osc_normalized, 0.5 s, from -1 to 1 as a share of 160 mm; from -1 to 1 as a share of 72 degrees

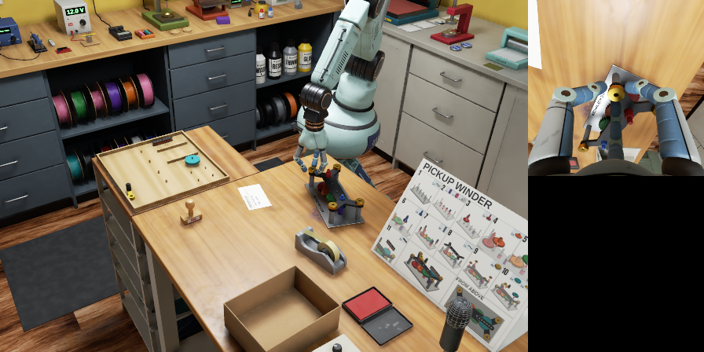R -17 -478 885, 1 1 -100, 78 62 1, 31, tips 0 -23 146, 20 12 146, -20 11 146. Base. Camera 533 -1814 1824, -40 73 -56, 88 48 1

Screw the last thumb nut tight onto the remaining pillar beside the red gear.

[0.000, 0.000, -0.006, 0.000, 0.000, 0.000, 0.69, 0.000, 0.021, 0.000, -0.026, -0.013, 0.000, 0.025, -0.013, 0.000, 0.000, 0.000, 0.000]
